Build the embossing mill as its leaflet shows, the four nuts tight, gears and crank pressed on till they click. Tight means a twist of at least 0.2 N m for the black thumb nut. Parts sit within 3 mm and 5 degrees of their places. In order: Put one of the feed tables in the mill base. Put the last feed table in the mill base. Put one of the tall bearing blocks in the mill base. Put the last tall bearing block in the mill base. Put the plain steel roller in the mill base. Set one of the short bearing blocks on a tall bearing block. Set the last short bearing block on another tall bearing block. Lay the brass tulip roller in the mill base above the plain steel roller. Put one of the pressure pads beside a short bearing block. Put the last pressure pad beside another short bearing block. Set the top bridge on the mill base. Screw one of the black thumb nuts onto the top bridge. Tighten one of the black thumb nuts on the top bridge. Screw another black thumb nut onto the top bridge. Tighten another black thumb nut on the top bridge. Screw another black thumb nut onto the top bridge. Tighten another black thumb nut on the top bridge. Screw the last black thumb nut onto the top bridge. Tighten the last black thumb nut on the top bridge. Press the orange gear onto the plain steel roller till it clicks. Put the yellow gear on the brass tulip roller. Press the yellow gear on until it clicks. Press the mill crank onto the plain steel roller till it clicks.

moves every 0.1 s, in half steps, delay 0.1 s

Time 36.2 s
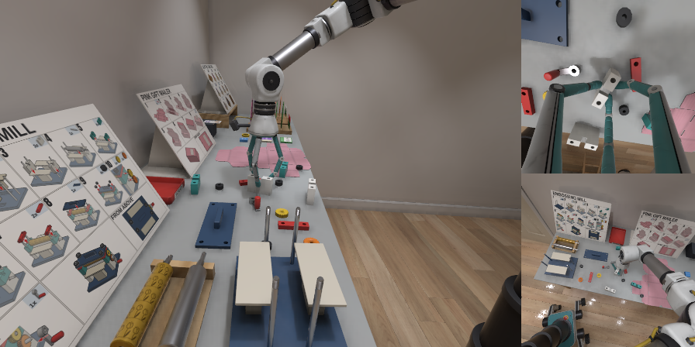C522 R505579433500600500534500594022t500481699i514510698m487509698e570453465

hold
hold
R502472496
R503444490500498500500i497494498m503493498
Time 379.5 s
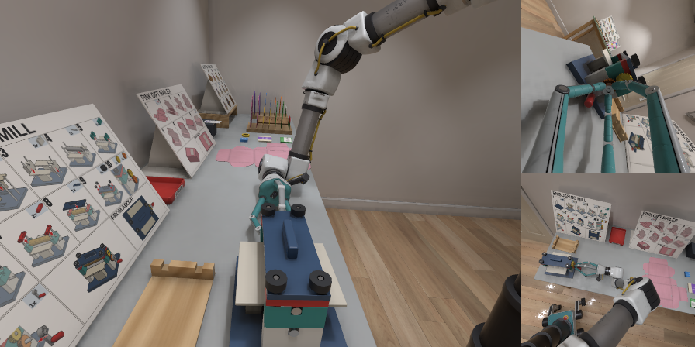C522 R514573359502507400418443494015t500488699i512508699m487508699e553485441

Rt499514495
Rt499515495
Rt499515495
Rt499514495
R503496495t499514495
R503496499t499514495
R502496505t499514495
R502496508t499515495
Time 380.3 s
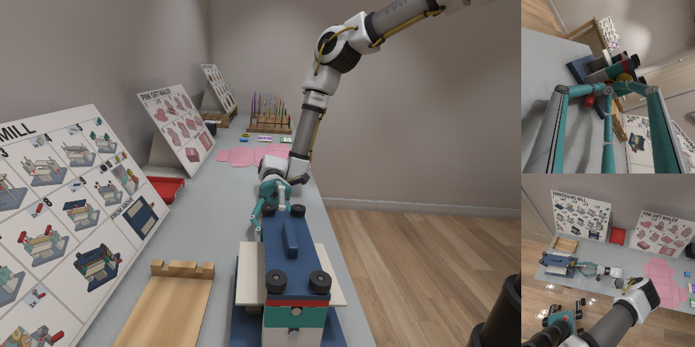C522 R514573358502507400418443494015t500488699i512508699m487508699e553485441

R502496508t499515495
Rt499515495
Rt499515495
Rt499515495
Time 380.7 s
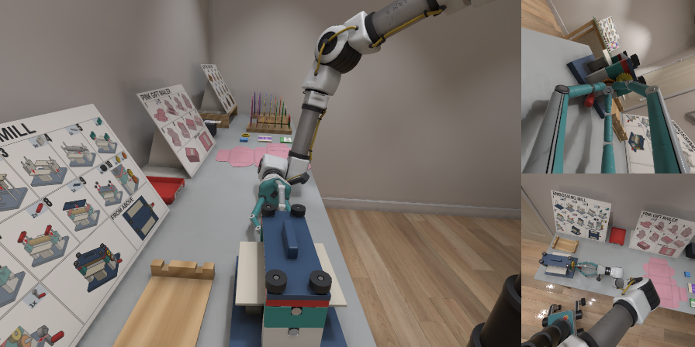C522 R514573359502507400418443494015t500488699i512508699m487508699e553485441

Rt499515495i479492492
Rt499515495
Rt499515495
Rt499515495
Rt499515495
Rt499510497i485494495m520490492
Rt500503499i496498499m506497498
Rt500499500i501500500m499500500
Rt500499500i501501500m499501500
Rt500498500i501501500m499501500
Rt500498500i502501500m499501500
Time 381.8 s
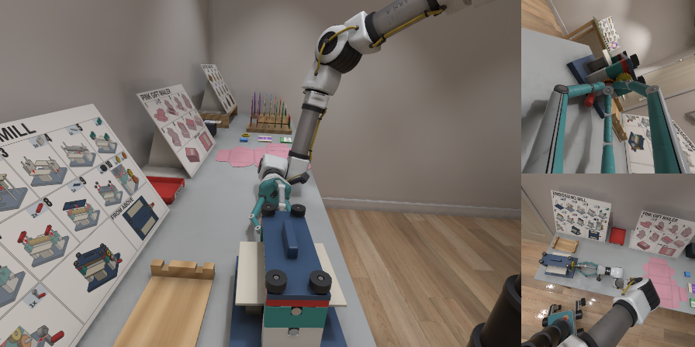C522 R514573359502507400418443494019t500486699i513508699m484509699e553485441

Rt500493500i505503500m495503500
R503498499t500492500i506503500m495503500
Rm497502500
hold
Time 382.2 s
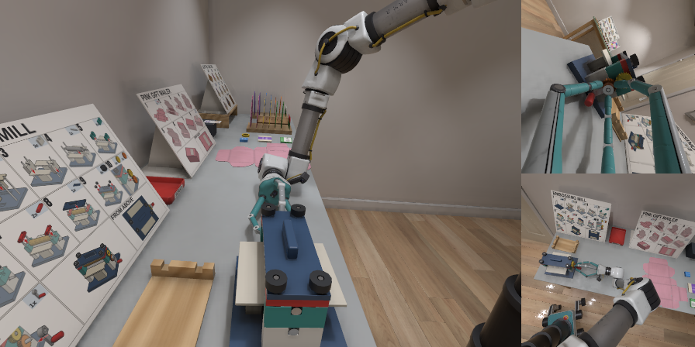C522 R514573360502507400418443494030t500479699i518511699m480511699e553485441

R503496504
R503494529
R502490560
R501478587
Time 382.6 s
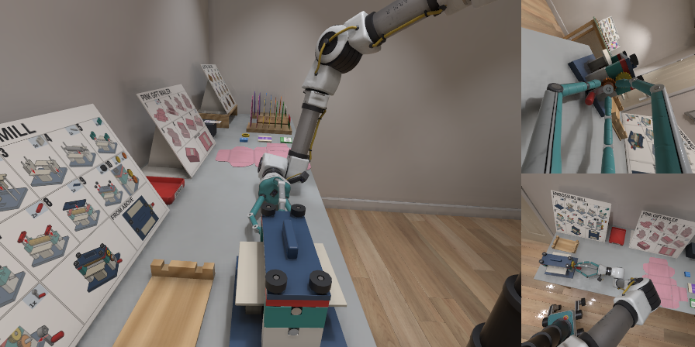C522 R514573362502507400418443494034t500477699i520512699m480512699e553485442

R499458598
R501422582
R501388562499498502500
R502362542
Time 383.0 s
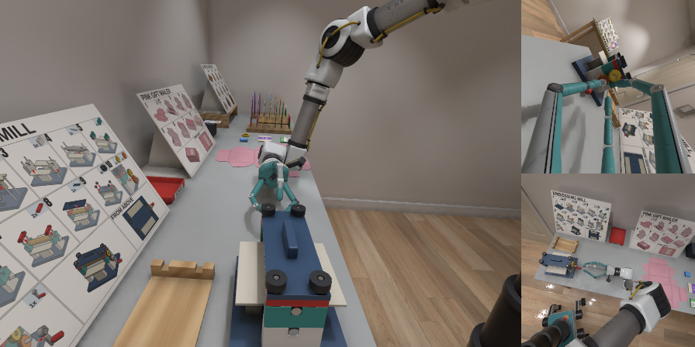C522 R513566376502507400418443494034t500477699i520512699m480512699e556481447

R502356530
R504370523
R505396516
R502434508
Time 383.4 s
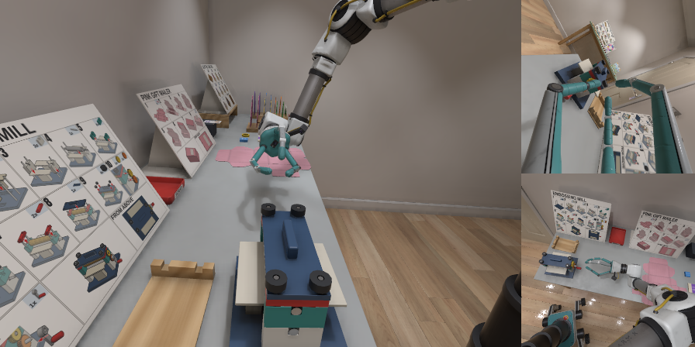C522 R513545381502507400419442494034t500477699i520512699m480512699e563465458

R503464504
hold
hold
hold
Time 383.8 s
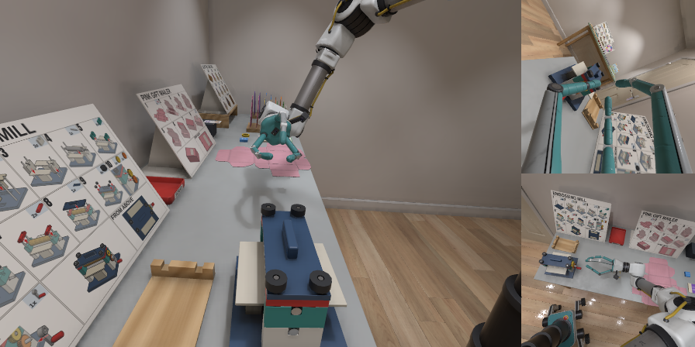C522 R513539382503507400419442494034t500477699i520512699m480512699e566460462

hold
hold
hold
hold
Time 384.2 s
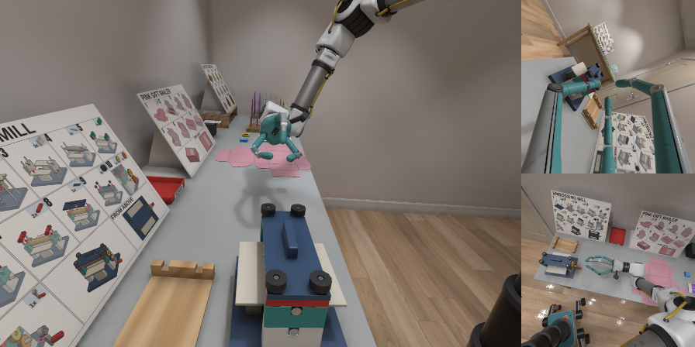C522 R514539382503506400419442494034t500477699i520512699m480512699e566460462

hold
hold
hold
hold
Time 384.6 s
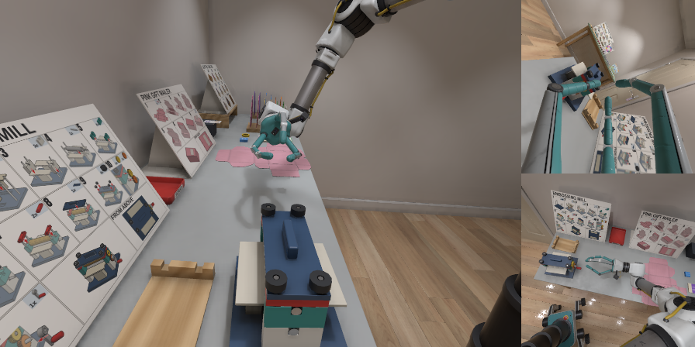C522 R514539382503506400419442494034t500477699i520512699m480512699e566460462

done
